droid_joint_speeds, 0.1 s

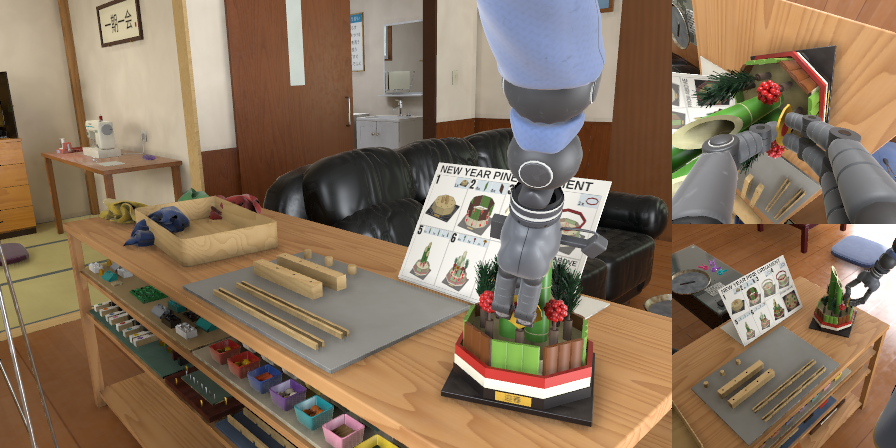R joints 81 80 -119 98 -24 3 -90, 669 -603 158, 41 29 -87, -86 -20 -47, 2, tips 0 -15 177, 15 10 178, -15 9 178. Torso joints 931. Camera -20 -967 476, 66 71 -25, 73 -69 -4

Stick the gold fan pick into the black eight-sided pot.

[0.01, -0.02, 0.00, -0.10, -0.06, 0.23, -0.24, 1.00, 0.000, 0.000, 0.000, 0.000, 0.000, 0.000, 0.000, 0.000, 0.000, 0.000]
